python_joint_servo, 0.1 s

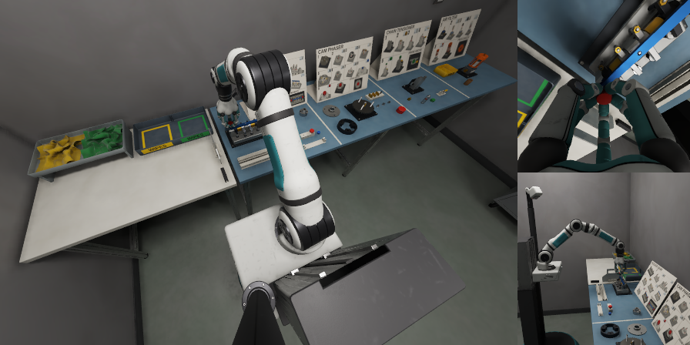R joints -3 41 81 0 58 -165, 687 31 126, 0 0 -100, -98 21 0, 20, tips 0 -17 146, 17 -6 146, 11 15 146, -11 15 147, -17 -5 146. Torso joints 674. Base. Camera 4 161 783, 46 -20 -87, -39 -92 0
arm.servo_j([-0.046, 0.718, 1.412, 0.004, 1.008, -2.886])
arm.gripper.move(0.020)
arm.move_thumb(0.000, -0.017, 0.146)
arm.move_index(0.017, -0.006, 0.146)
arm.move_middle(0.011, 0.015, 0.146)
arm.move_ring(-0.011, 0.015, 0.147)
arm.move_little(-0.017, -0.005, 0.146)
torso.move(0.674)
base.move(0.000, 0.000, 0.000)

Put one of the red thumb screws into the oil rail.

arm.servo_j([-0.045, 0.722, 1.411, 0.004, 1.006, -2.887])
arm.gripper.move(0.005)
arm.move_thumb(0.000, 0.000, 0.137)
arm.move_index(-0.004, 0.002, 0.133)
arm.move_middle(-0.002, -0.003, 0.133)
arm.move_ring(0.002, -0.006, 0.132)
arm.move_little(0.004, 0.003, 0.132)
